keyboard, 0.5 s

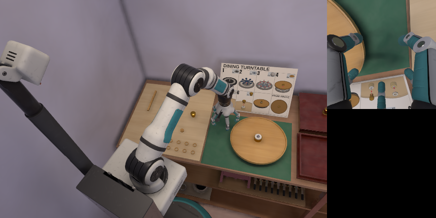R 147 1231 860, 1 100 0, -9 0 100, 111, tips 0 -68 147, 60 -20 147, 36 50 147, -36 49 147, -59 -19 147. Base. Camera 1352, -13 78 62, 99 17 0

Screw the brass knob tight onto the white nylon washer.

> a101 f15 w69 q8 x38 thumb 0 13 0 index -16 6 0 middle -10 -14 0 ring 10 -15 0 little 17 5 0
